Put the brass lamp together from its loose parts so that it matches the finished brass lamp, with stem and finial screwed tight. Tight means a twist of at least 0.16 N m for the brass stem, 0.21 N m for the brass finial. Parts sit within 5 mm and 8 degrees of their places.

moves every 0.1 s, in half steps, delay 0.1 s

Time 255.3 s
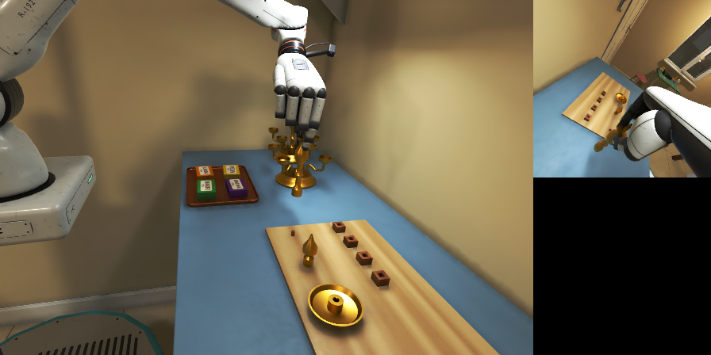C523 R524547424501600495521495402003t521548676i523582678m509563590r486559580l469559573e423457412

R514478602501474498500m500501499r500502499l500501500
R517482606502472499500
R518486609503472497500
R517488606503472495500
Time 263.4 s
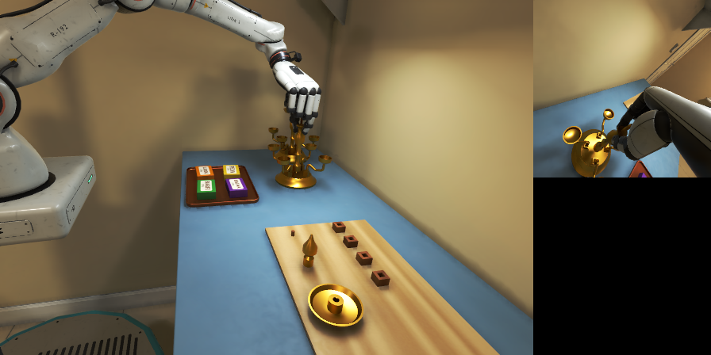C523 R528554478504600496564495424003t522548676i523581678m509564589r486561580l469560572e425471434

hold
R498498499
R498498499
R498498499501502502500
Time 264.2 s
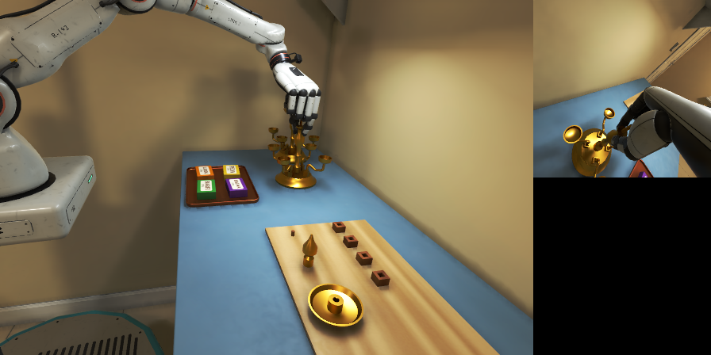C523 R528555478503600496564495423003t522548676i523580678m509564589r486561580l469560572e425472434

R499500496
R499500496498500501500
R499502498
R499500498
hold
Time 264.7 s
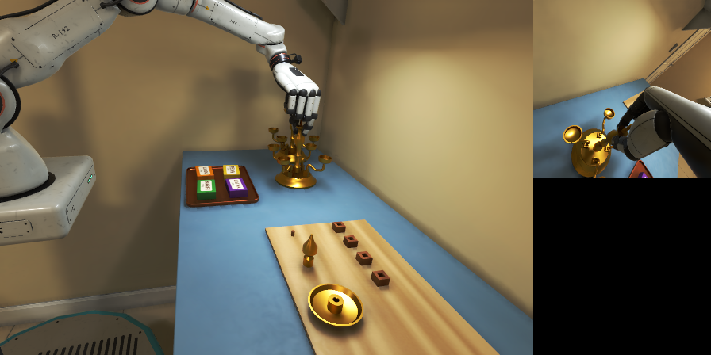C523 R528555478503600495564494423003t522548676i523580678m509564589r486561580l469560572e425473435

R499498496
R497498497
R499496498
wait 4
Rt501508497i501492497m500500502r500499501l500500501
Rt500496500i500504500m500500503r500499503l500499502
Rt498496500i501505500m500499504r500499503l501499503
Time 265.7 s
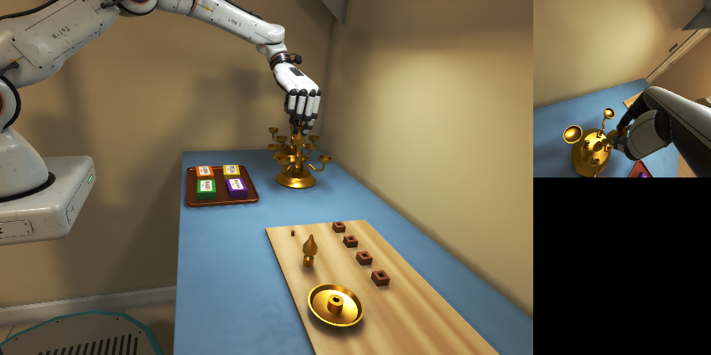C523 R528555478503600495564494423003t522548676i523581678m509564589r486561580l468560572e425473435

Rt493498500i506503500m500499504r500500503l501499503
Rt488503500i511498500r500500503
Rt487506500i512494500m500500502l500500502
Rt492508500i508493500m500500502r500499502
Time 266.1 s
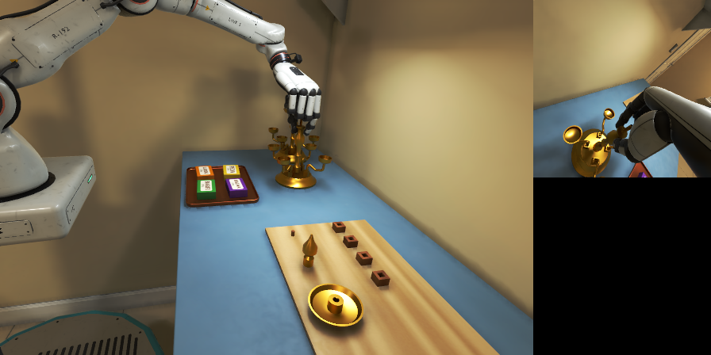C523 R528554478503600495564494423007t515545676i530584678m509563594r486560584l469558576e425473435

Rt501510500i501491499m500500503l501500502
Rt509513498i495487496r500500501
Rt513516497i493485495r500500501
Rt514512498i494489496
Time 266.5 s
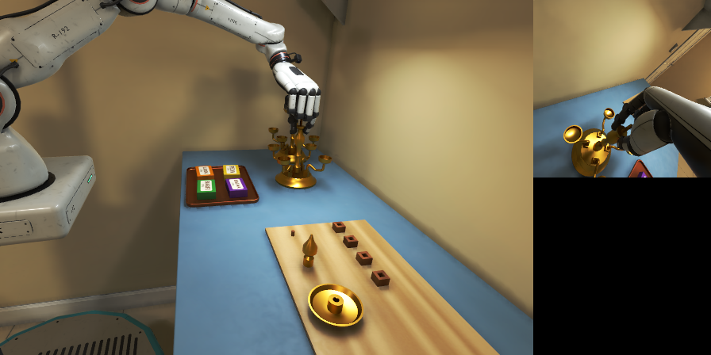C523 R528554478503600495564495423000t508551677i537575678m509563596r486559586l469558578e425473435

Rm500500502r500500501
Rt513513497i495488495
Rt513514496i495488495l500500501
Rt513515495i494487494m500501502
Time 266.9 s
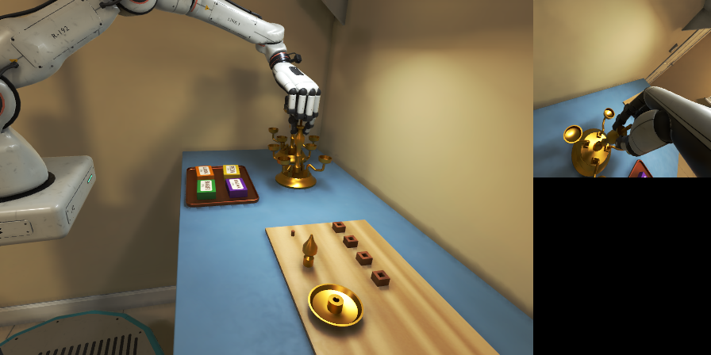C523 R528554478503600495564494423000t513549678i533578678m509563596r486559587l469558579e425473435

Rt512516495i494486494
Rt511517494
Rt510517494i498484494
hold
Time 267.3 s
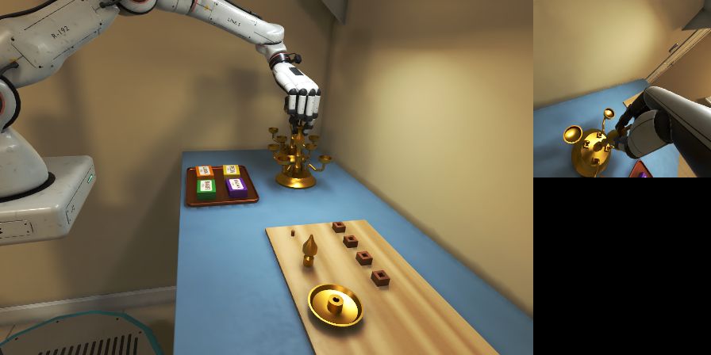C523 R528555478504600495564494423002t521548677i525580678m509563596r486559588l469558579e425473435

Rt502499500i498501500r500500501
Rt501496500i499504500
Rt500496499i499504499
Rt496498499i504502499
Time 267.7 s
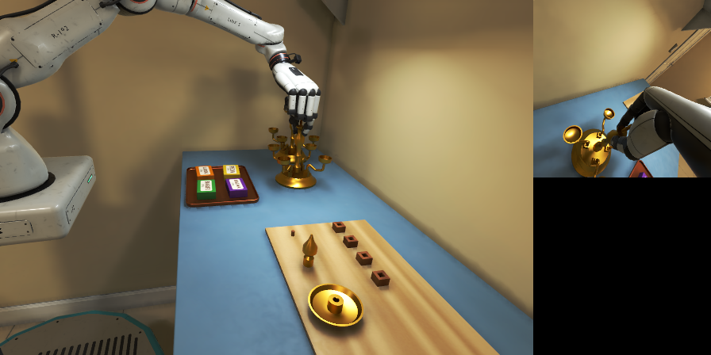C523 R528554478504600495564494423007t524545677i523584678m509563597r486559588l469558579e425473435

Rt489501500i509499500
Rt485505500i513495500
Rt487507500i511493500
Rt496509500i504492499
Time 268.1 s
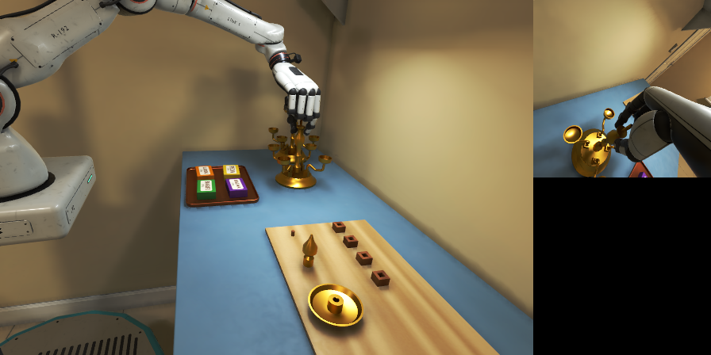C523 R528554478504600495564494423004t510547676i535581678m509563597r486559588l469558580e425473435

Rt506511499i497489497
Rt512515498i493485496
Rt515511499i494488497
Rt514511498i495489496
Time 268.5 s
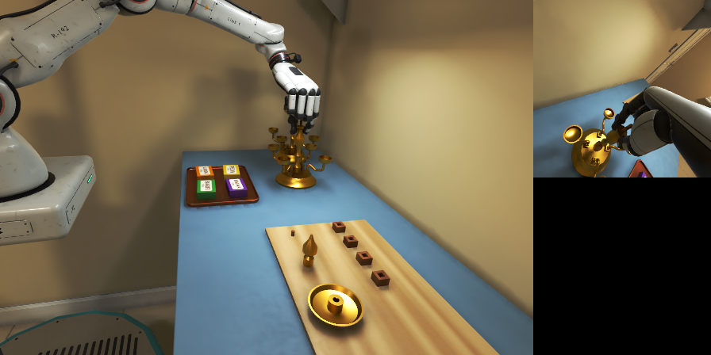C523 R528554478503600496564494423000t508551677i536576678m509563597r486559588l469558580e425473435

Rt514512497i495488495
Rt513514496i495487494
Rt513515495i495487494
Rt513516495i495487494
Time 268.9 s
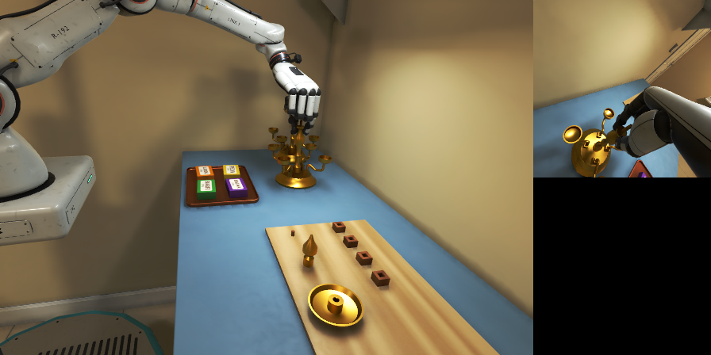C523 R528554478503600495564494423001t513549677i532578678m509563598r486559588l469558580e425473435

Rt512516495i495486494
Rt511517494i496485494
Rm500500502
Rt503500500i498500500
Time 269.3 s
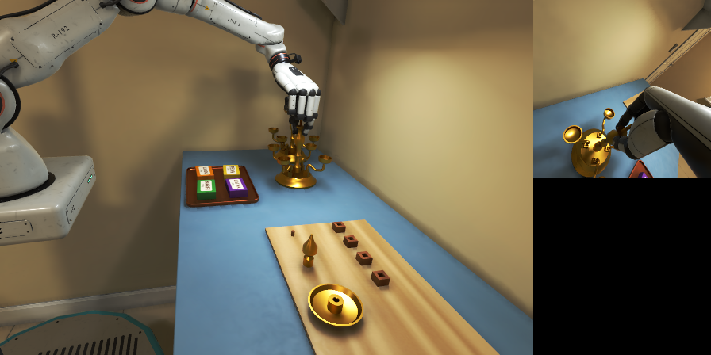C523 R528555478504600495564494423003t521548677i524580678m509563597r486559588l469558580e425473435

Rt502497500i499503500
Rt502496500i500504500
Rt499497499i502503499
Rt492500500i508500500
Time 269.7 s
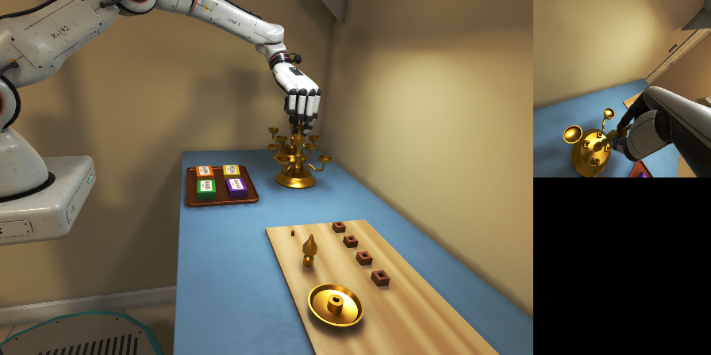C523 R528555478503600495564494423007t524545677i522584678m509563598r486559588l469558580e425473435

Rt486504500i512496500
Rt485507500i512493500
Rt492508499i507493499
Rt502510499i499491498
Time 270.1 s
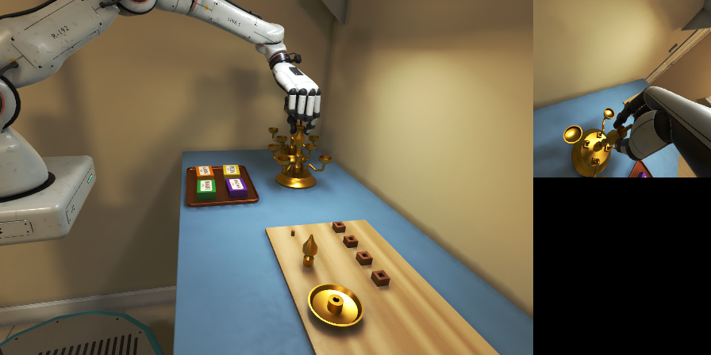C523 R528554478503600495564494423003t509547677i536581678m509563598r486559588l469558580e425473435

Rt510513498i494487496
Rt513516497i493485495
Rt514511498i495489496
Rt514512498i495489496
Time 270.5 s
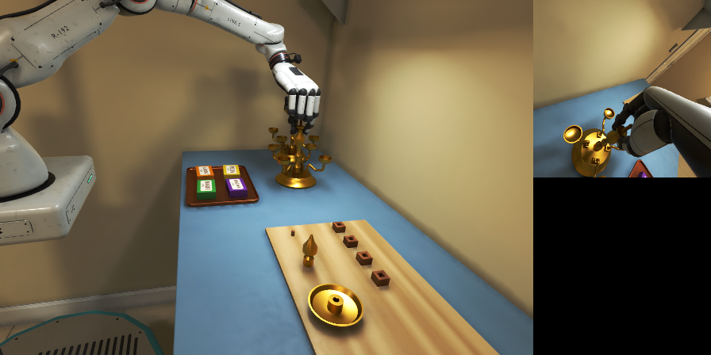C523 R528554478503600495564494423000t509551677i535576678m509563598r486559588l469558580e425473435

Rt514512497i495488495
Rt513514496i495487494
Rt513515495i495486494
Rt512516495i495486494
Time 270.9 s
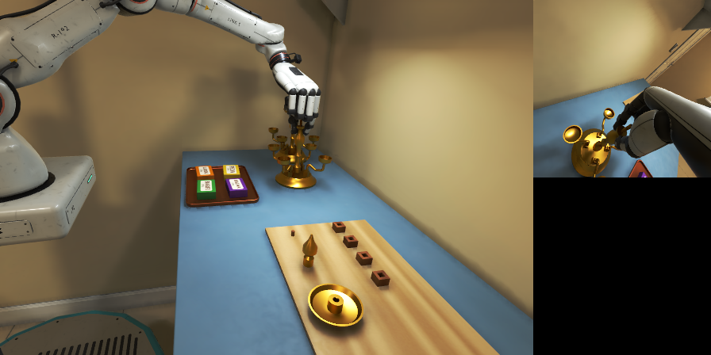C523 R528555478503600495564494423001t515548677i531579678m509563598r486559588l469558580e425473435

Ri496485494
Rt509517494
hold
Rt502499500i499501500
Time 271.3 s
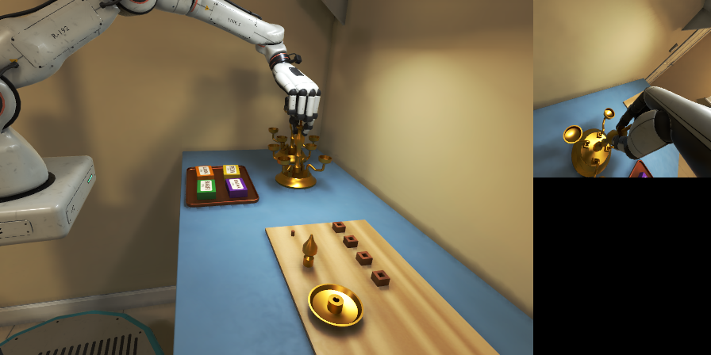C523 R528555478503600495564494423002t522548677i524580678m509563598r486559588l469558580e425473435

Rt501496500i498504500
Rt500496500i499504500
Rt495498499i505502499
Rt488502500i511498500
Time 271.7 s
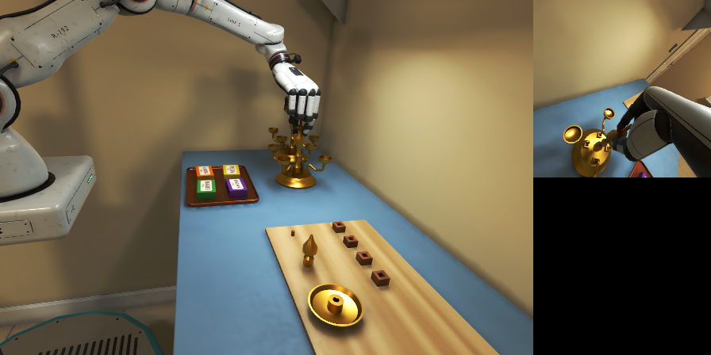C523 R528555478504600495564494423008t523544677i523584678m509563598r486559588l469558580e425473435

Rt485506500i513494500
Rt489508500i509493500
Rt498509500i502492499
Rt507512499i496488497
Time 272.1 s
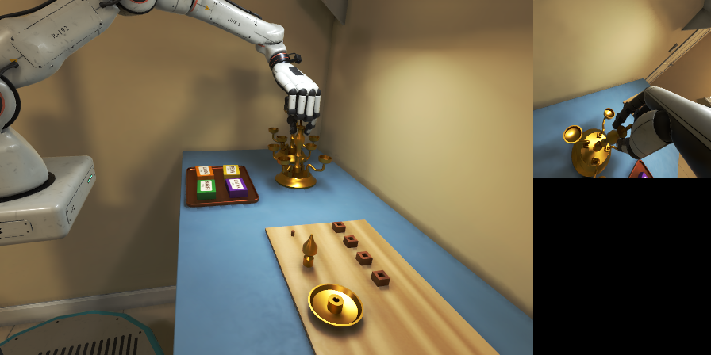C523 R528554478503600496564494423000t507550677i537578678m509563598r486559588l469558580e425473435

Rt512515497i493485495
Rt514511498i494488496
Rt514511498i495489496
Rt513512497i495488495
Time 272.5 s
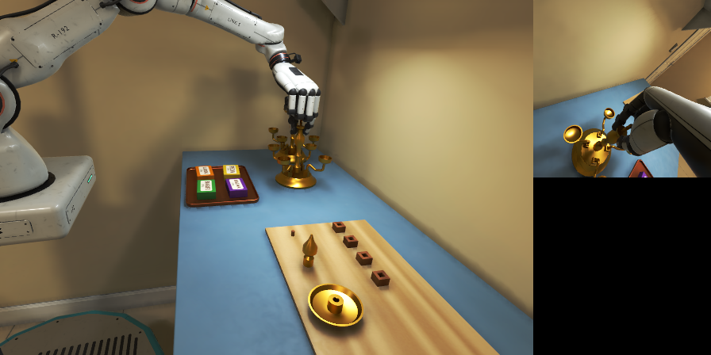C523 R528555478503600496564494423000t510551677i534577678m509563598r486559588l469558580e425473435

Rt513514496
Rt513515495i495487494
Ri495486494
Rt512516495i496485494
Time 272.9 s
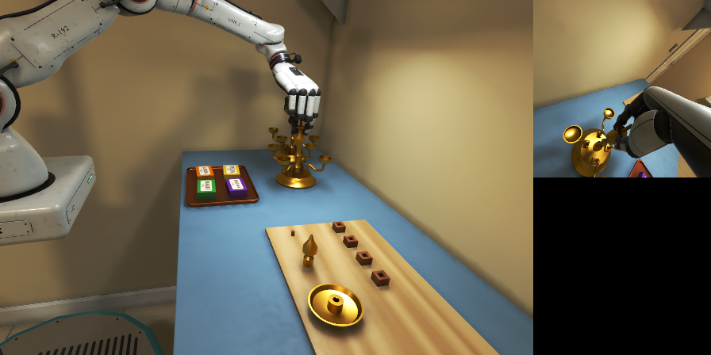C523 R528555478503600495564494423001t515549677i531579679m509563598r486559588l469558580e425473435

Ri497484494
Rt509517494i499484494
Rt504500499i498501499
Rt502497500i499504500
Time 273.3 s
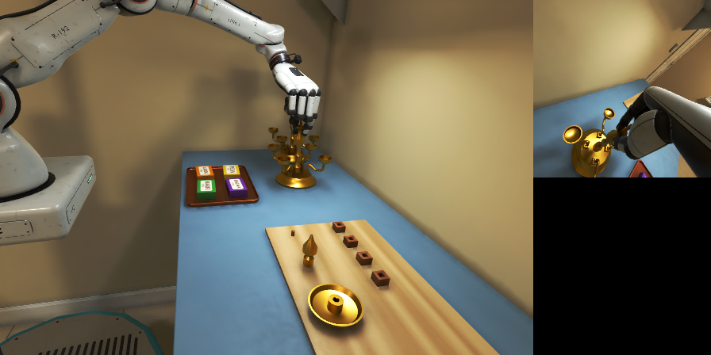C523 R528555478503600495564494423003t522548677i523580678m509563598r486559588l469558580e425473435

Rt502496500i499504500
Rt497497500i502502500
Rt491500500i509500500
Rt486505500i513496500
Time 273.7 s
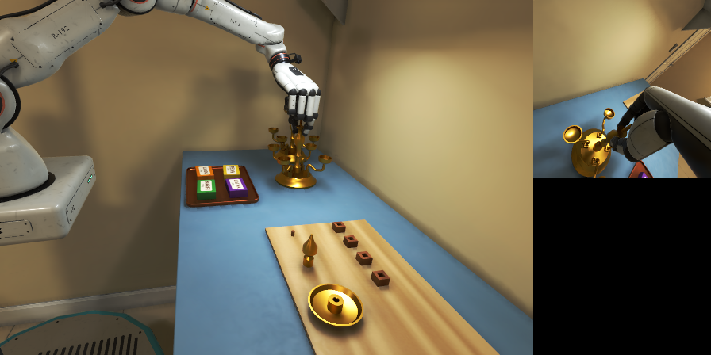C523 R528555478503600495564494423009t521544677i524584678m509563599r486559588l469558580e425473435

Rt487508500i512493500
Rt494509499i505492499
Rt504511499i498490498
Rt511514498i494486496
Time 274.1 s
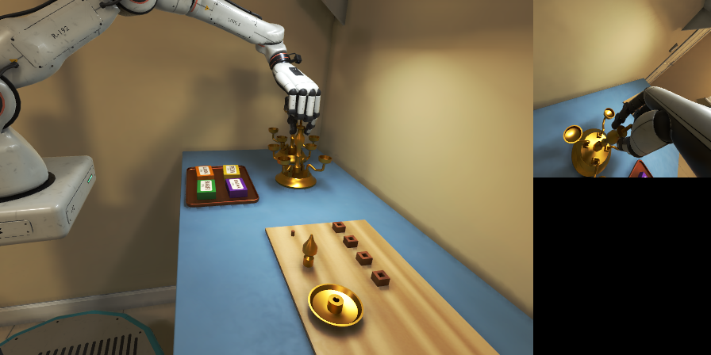C523 R528555478503600495564494423000t507550677i538578678m509563599r486559588l469558580e425473435

Rt512516497i493485495
Rt514511498i495489496
Rt514512497i495489495
Rt514513496i495488494
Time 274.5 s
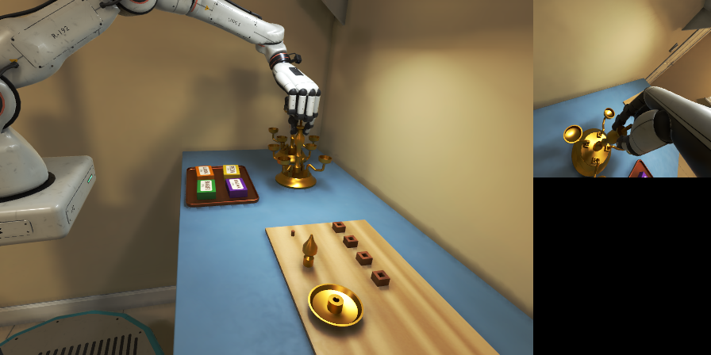C523 R528555478503600495564494423000t511550677i534577679m509563599r486559588l469558580e425473435

Ri494487494
Rt512515495i495487494
Rt511516495i495486494
Rt510517494
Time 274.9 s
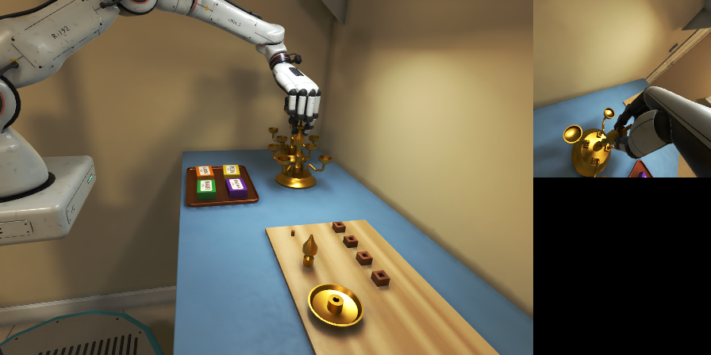C523 R528555478503600495564494423001t518548677i528579678m509563598r486559588l469558580e425473435

Rt509517494i498484494
hold
Rt502498500i499502500
Rt501495500i499505500
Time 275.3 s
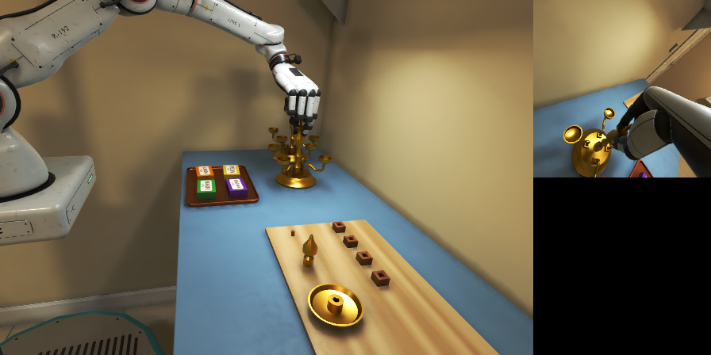C523 R528555478504600495564494423002t523548676i523581678m509563598r486559588l469558580e425473435

Rt499496500i501504500
Rt493498500i506501500
Rt487503500i512497500
Rt485507500i513494500
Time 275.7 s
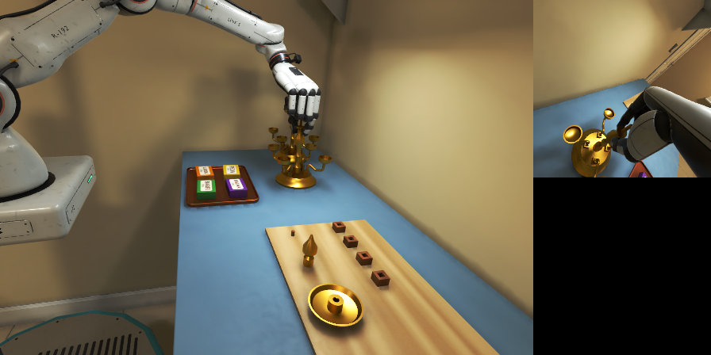C523 R528555478503600495564494423009t521544677i525585678m509563599r486559588l469558580e425473435

Rt491508500i509493500
Rt500510499i501491498
Rt509513498i495487496
Rt512516497i492485495
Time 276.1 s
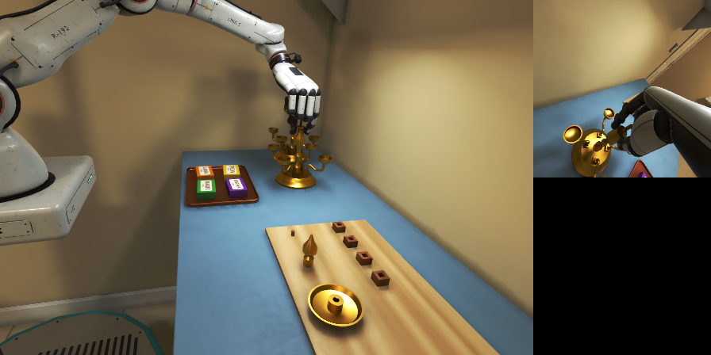C523 R528555478503600496564494423000t507550677i538576678m509563599r486559588l469558580e425473435

Rt514512498i494489496
Rt514512498
Rt513513497i495488495
Rt513514496
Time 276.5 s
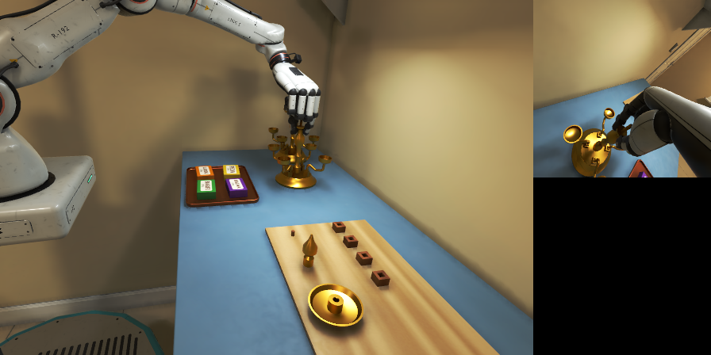C523 R528555478503600496564495423000t511550678i534577678m509563599r486559588l469558580e425473435

Rt513515495i494487494
Rt513516495
Rt512517494i496485493
Ri497484494
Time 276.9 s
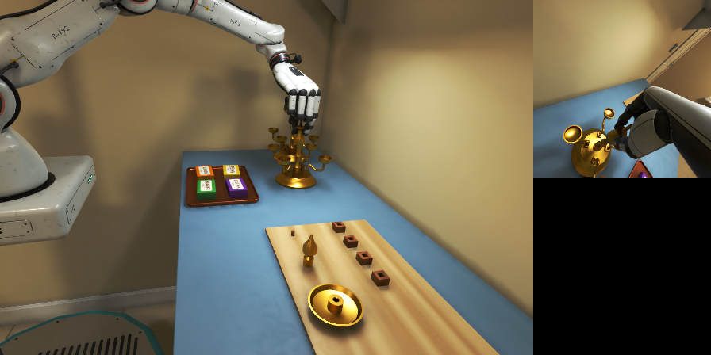C523 R528555478503600495564494423002t519548677i528580678m509563598r486559588l469558580e425473435

hold
Rt502499500i498501500
Rt501496500i500503500
Rt500496500i500504500
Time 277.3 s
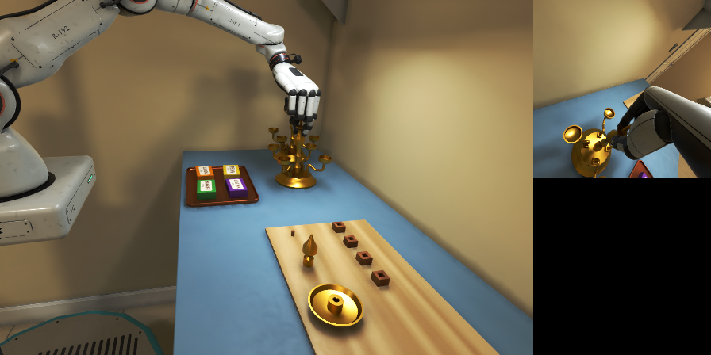C523 R528555478503600495564494423003t524548677i523581678m509563598r486559588l469558580e425473435

Rt495497499i504502499
Rt489501500i510499500
Rt485505500i513495500
Rt488508500i511493500
